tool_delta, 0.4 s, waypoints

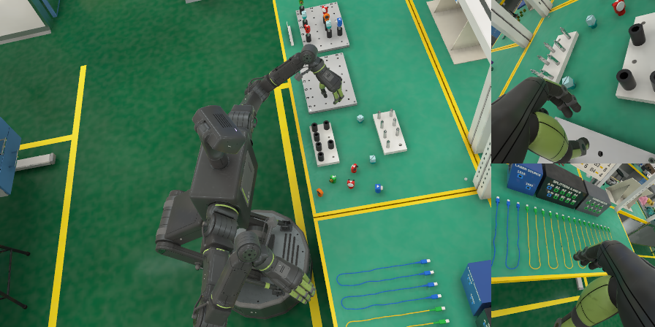R -128 1418 494, 0 100 0, 88 0 -48, 96, tips 15 -12 123, 21 106 124, 4 106 125, -13 107 122, -28 104 102. L 48 1666 1370, 0 100 1, -77 0 64, 37, tips 15 -21 124, 24 -73 125, 7 -73 125, -10 -40 66, -22 -39 59. Camera 1750, -16 83 54, 98 19 0

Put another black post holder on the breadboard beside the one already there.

R500500500500500500500 L600458506500501500500t500500500i500500500m500500500r500500500l501500500
